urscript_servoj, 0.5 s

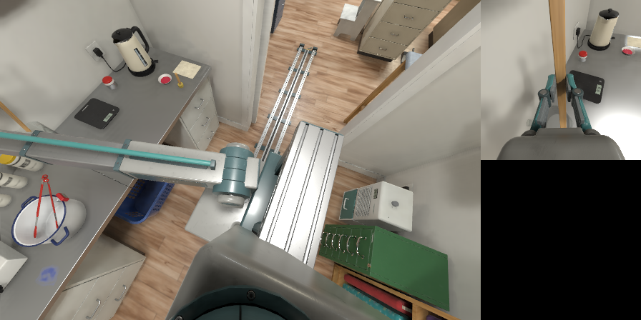R joints -17 94 235 276 -64 -84 -95, 1067 95 331, 40 -82 -42, -91 -42 -4, 17. Torso joints 711. Base. Camera -22 119 825, 15 -33 -93, -92 -40 0
servoj([-0.2944, 1.6480, 0.235, 0.276, -1.1254, -1.4578, -1.6639])
rq_move(210)
set_torso([0.711])
set_base([0.000, 0.000, 0.0000])

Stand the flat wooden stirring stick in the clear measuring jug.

servoj([-0.3065, 1.6314, 0.252, 0.292, -1.2049, -1.4032, -1.7061])
rq_move(255)
